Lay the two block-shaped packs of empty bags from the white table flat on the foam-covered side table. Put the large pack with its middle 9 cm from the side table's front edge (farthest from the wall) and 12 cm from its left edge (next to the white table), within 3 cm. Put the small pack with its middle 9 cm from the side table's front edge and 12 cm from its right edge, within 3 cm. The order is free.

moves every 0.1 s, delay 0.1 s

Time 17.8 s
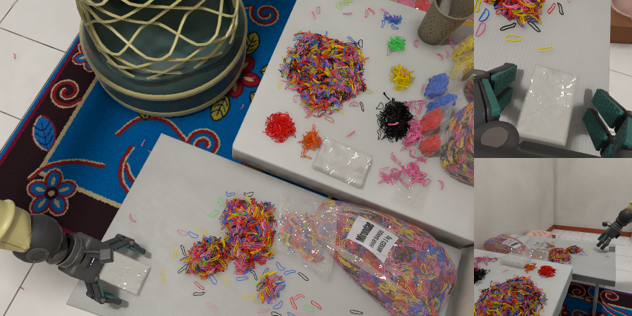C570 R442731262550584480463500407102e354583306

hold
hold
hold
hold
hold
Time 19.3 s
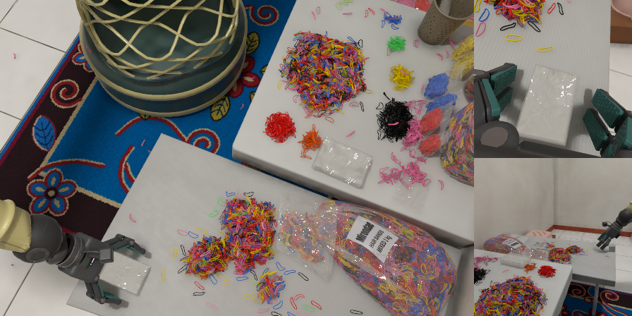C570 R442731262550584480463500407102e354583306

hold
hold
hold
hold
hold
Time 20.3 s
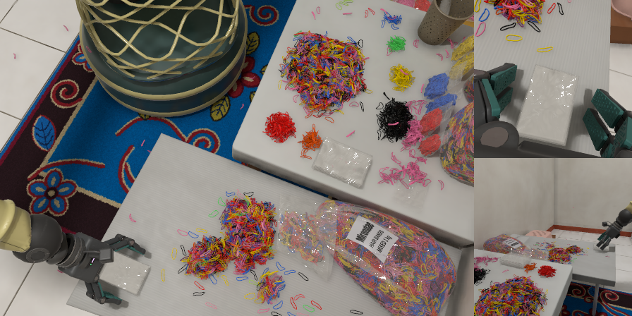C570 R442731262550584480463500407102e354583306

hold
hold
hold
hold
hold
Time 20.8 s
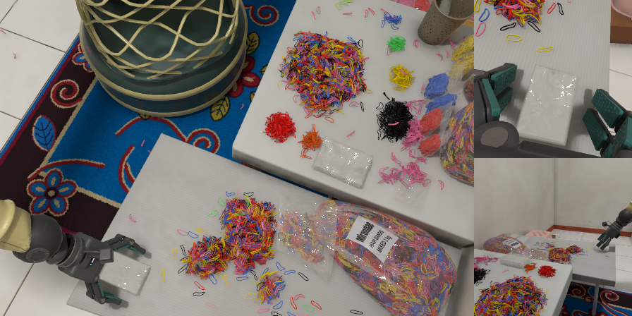C570 R442731262550584480463500407102e354583306

hold
hold
hold
hold
hold
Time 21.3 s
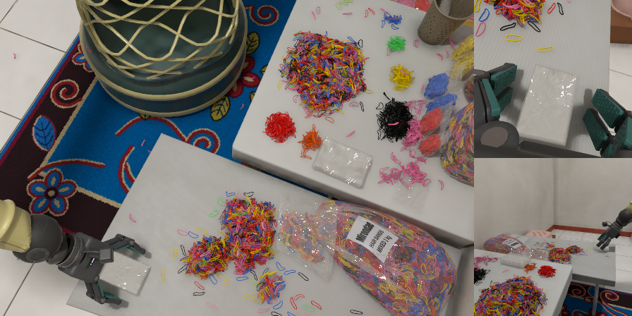C570 R442731262550584480463500407102e354583306

hold
hold
hold
hold
hold
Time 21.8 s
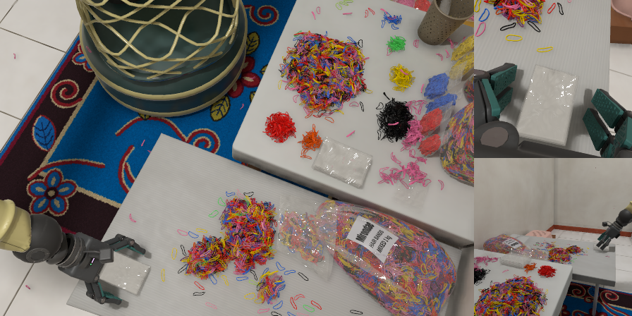C570 R442731262550584480463500407102e354583306

hold
hold
hold
hold
hold
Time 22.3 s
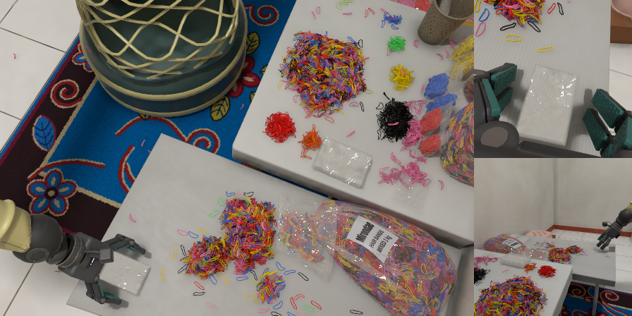C570 R442731262550584480463500407102e354583306

hold
hold
hold
hold
hold
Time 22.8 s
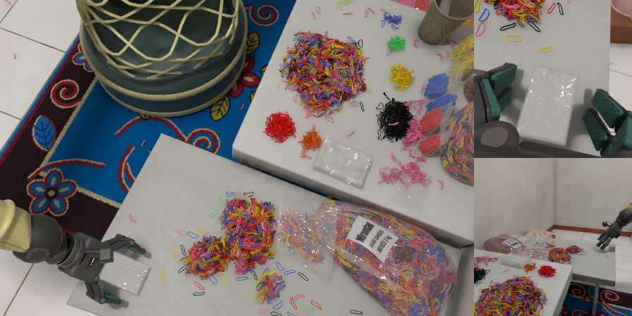C570 R442731262550584480463500407102e354583306

hold
hold
hold
hold
hold
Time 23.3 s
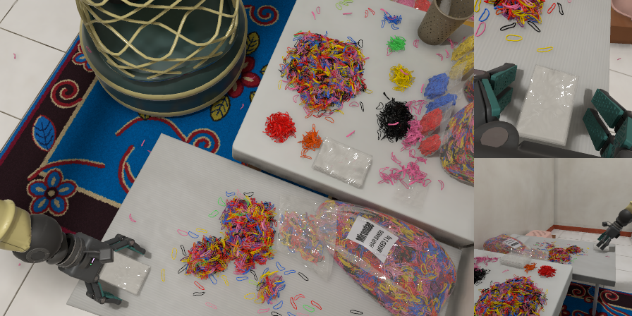C570 R442731262550584480463500407102e354583306

hold
hold
hold
hold
hold
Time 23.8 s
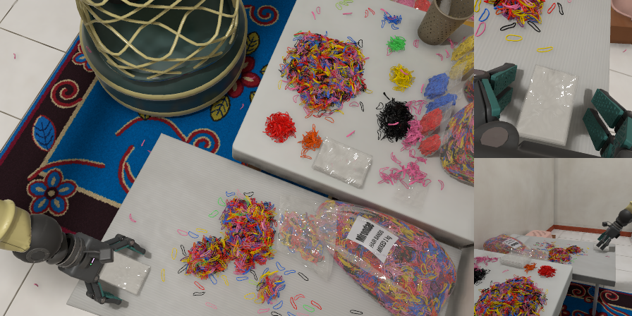C570 R442731262550584480463500407102e354583306

hold
hold
hold
hold
hold
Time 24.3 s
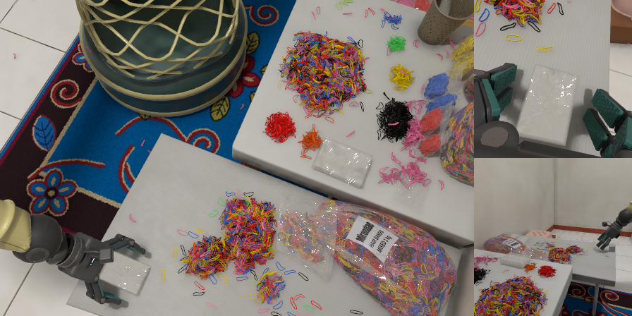C570 R442731262550584480463500407102e354583306

hold
hold
hold
hold
hold
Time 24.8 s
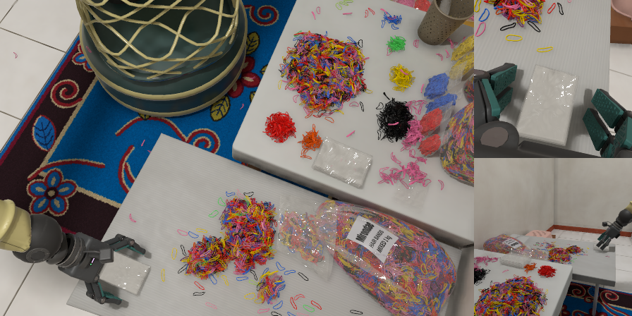C570 R442731262550584480463500407102e354583306

hold
hold
hold
hold
hold
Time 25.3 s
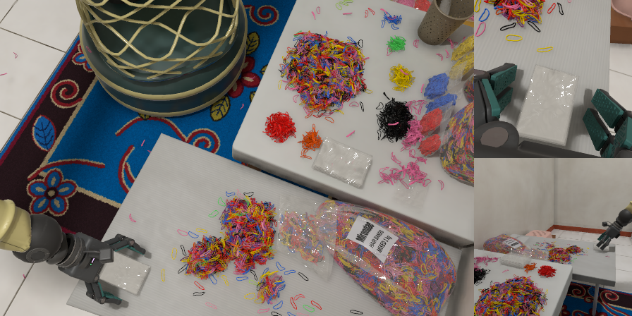C570 R442731262550584480463500407102e354583306

hold
hold
hold
R501499500
R501491501
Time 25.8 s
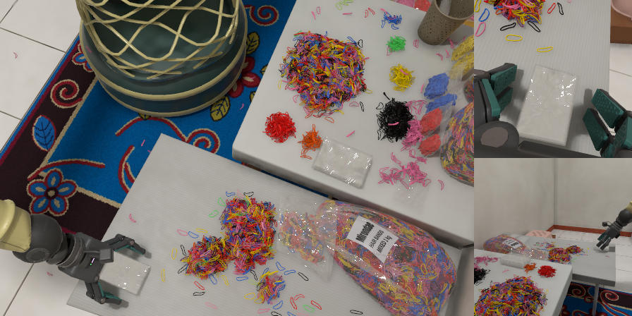C570 R442731262550584480463500407102e354583306

R502481501
R504468503
R508457505
R515452508
R522454512
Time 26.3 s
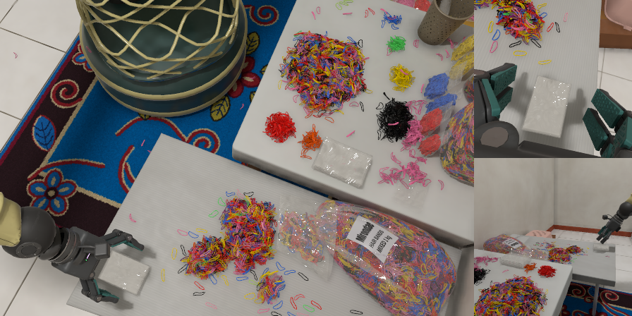C570 R444717263550584479462500407102e354570307

R530461516500500500500
R537468520
R543477523
R547486525501500500500e517495495
R548494526501501500500e519506492
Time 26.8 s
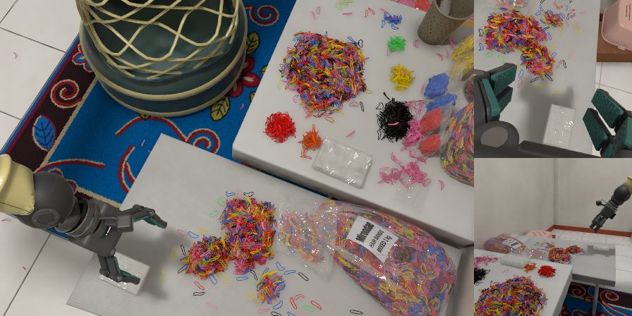C570 R461697273550584479462499408102e359556308

R549499527500501500500e519512491
R548500526e523516490
R548501526e525515490
R549501526500501499500e529515490
R548502526e532514491
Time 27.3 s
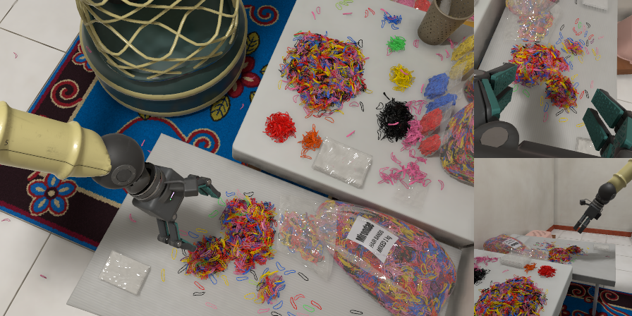C570 R487695288549584479461500408102e372564303

R548502526e534513492
R548502526e537512493
R548503526500501500500e540511494
R548504526e543512496
R548505527e545512498
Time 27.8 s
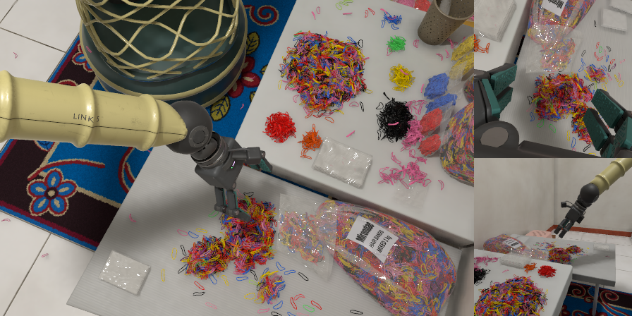C570 R514696303549584478459500409102e393572299

R548506527e546513500
R548505525499501499500e544511501
R545507525
R540506522
R533507519
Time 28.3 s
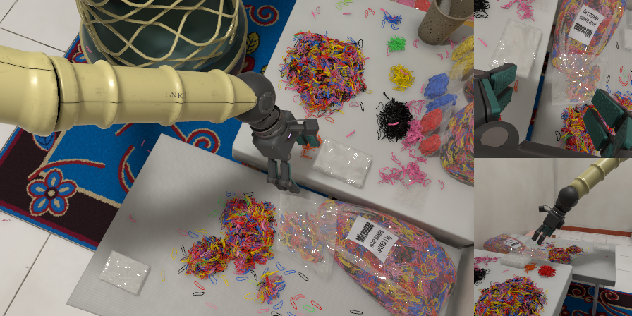C570 R542699319549584477458500409102e423581300

R524504512
R515503508
R507502504
R502502502
hold
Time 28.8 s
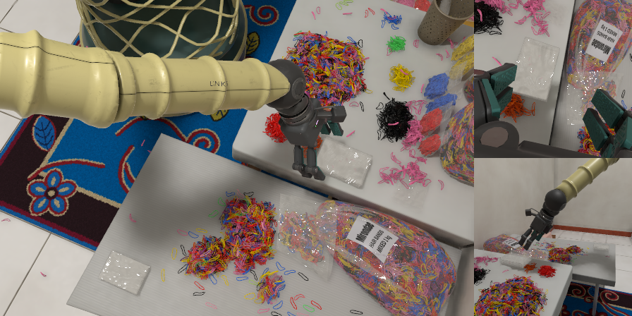C570 R551700324549584477458499409102e430583302

hold
hold
hold
hold
hold
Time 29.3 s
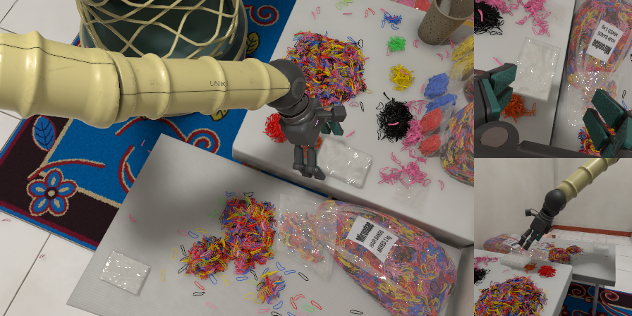C570 R551700324549584477458500409102e430584302

R500501500
hold
hold
hold
hold
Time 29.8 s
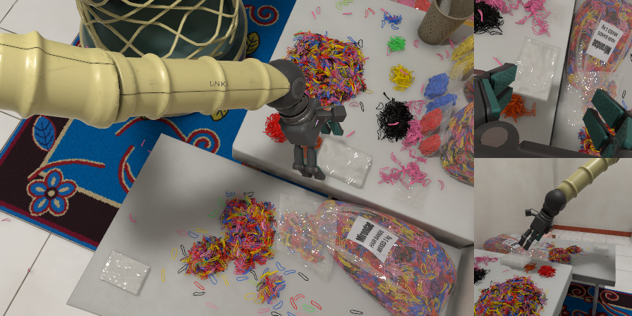C570 R551700324549584477458500409102e430584302

hold
hold
hold
hold
hold
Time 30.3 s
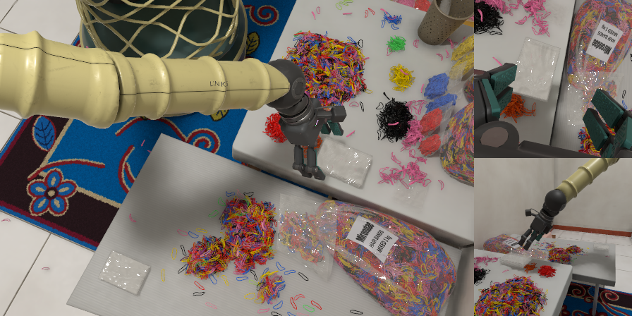C570 R551700324549584477458500409102e430584302

hold
hold
hold
hold
hold
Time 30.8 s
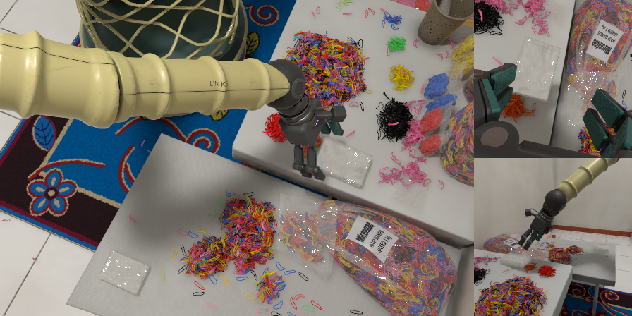C570 R551700324549584477458500409102e430584302

hold
hold
hold
hold
hold
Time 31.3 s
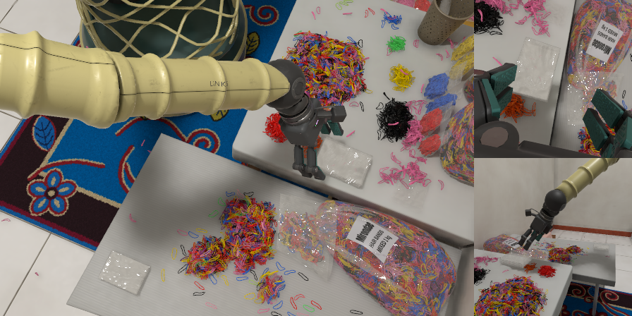C570 R551700324549584477458500409102e430584302

hold
hold
hold
hold
hold
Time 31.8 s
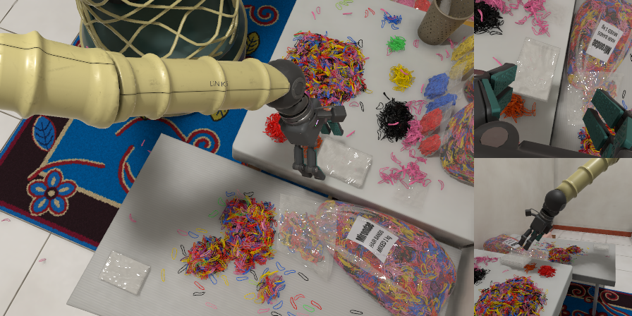C570 R551700324549584477458500409102e430584302

hold
hold
hold
hold
hold
